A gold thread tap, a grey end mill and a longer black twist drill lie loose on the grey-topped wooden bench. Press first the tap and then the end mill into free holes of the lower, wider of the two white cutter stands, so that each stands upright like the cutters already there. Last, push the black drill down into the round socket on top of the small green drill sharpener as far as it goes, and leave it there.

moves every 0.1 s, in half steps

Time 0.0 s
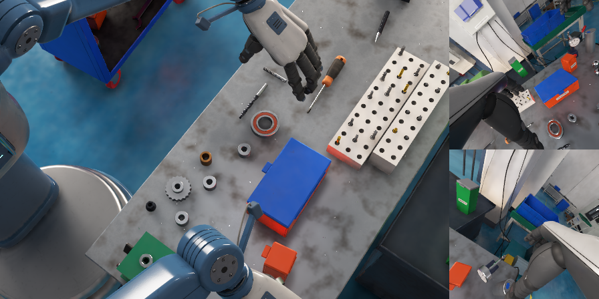C567 R518767274500600500580500439136t521485675i530648677m506649678r482650673l460647646e398695230 L524771407499600500420499560136t521515675i530352677m506351678r482350673l460353646e442778490

R496498499 L497496500
Li499500500m500502500
Li497500500m500527498r500515502l500503502
R497496500 L496498499i494500500m501563479r501559491l502531509
Li493500499m502578446r502584458l509576494
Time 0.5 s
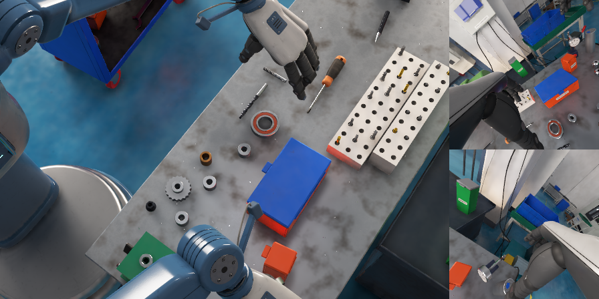C567 R518767275500600500580500439136t521485675i530648677m506649678r482650673l460647646e398695230 L524771407499600500420499560119t521516675i525352677m506398667r483390671l461372653e442778490

Lm503557439r503572424l511587455
Lm502524455r501534433l506556432
Lm501505482r501508469l502517451
Lm500502491r501500497l501500480
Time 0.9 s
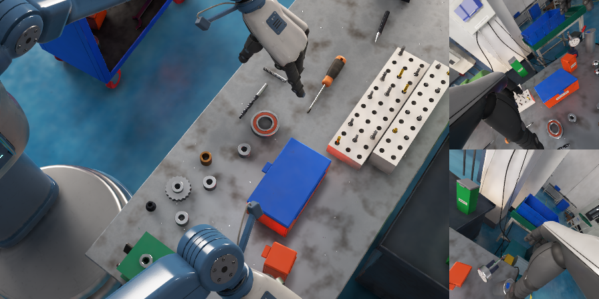C567 R518767275500600500580500439136t521485675i530648677m506649678r482650673l460647646e399695230 L524771407499600500420499560097t521516675i522357678m509438611r485444599l469446591e441778490

Li499499500m500500494r501500496l501499493
L499504504500496500500t500497501i499502500
L501512516500488500500t500493501i500506500
L503526527500478500500t500490501i500509500
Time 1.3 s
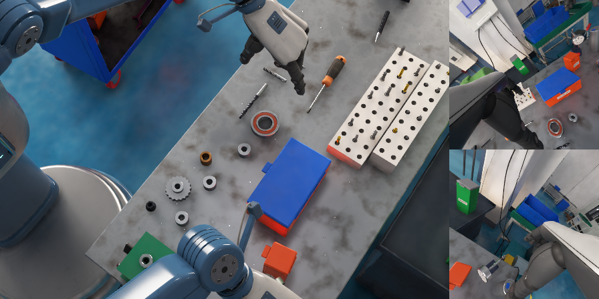C567 R518767275500600500580500439136t521485675i530648677m506649678r482650673l460647646e399695230 L524773409499600500417499556090t522511676i521362678m509438606r486443594l470445585e440779490

L505536538501470498500t500489501i500510500
L507544545501464498500t500490500i500510500
L509544546501462498500t500490500i500510500
L511544545500462500500t500489500i500510500
